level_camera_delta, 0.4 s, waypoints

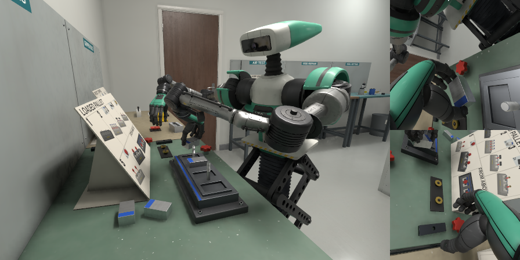R -163 220 975, 0 100 0, -19 0 -98, 71, tips 15 4 125, 21 91 126, 4 90 125, -12 91 122, -27 89 109. L -17 243 742, -22 94 27, -70 4 -71, 55, tips 15 -11 125, 21 -82 125, 4 -82 125, -12 -76 122, -28 -79 109. Base. Camera 335, 0 26 96, 100 0 0

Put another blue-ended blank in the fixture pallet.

R500500500500500499501t500500500m500499500r500500500l499503498 L502496441507552501485t501487499i500508500m500504500r500500500l500499500 B500500500
